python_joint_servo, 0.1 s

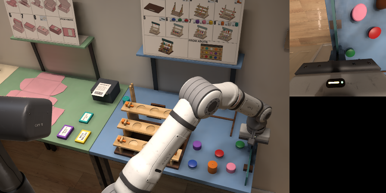R joints 58 45 90 0 45 145, 374 -511 47, 0 0 -100, 40 92 0, 5. Torso joints 480. Base. Camera -417 -141 1090, 75 4 -66, -4 -99 -11
arm.servo_j([1.021, 0.791, 1.563, 0.003, 0.786, 2.532])
arm.gripper.move(0.005)
torso.move(0.480)
base.move(0.000, 0.000, 0.000)

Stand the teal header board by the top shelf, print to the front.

arm.servo_j([1.021, 0.766, 1.561, 0.003, 0.813, 2.532])
arm.gripper.move(0.000)
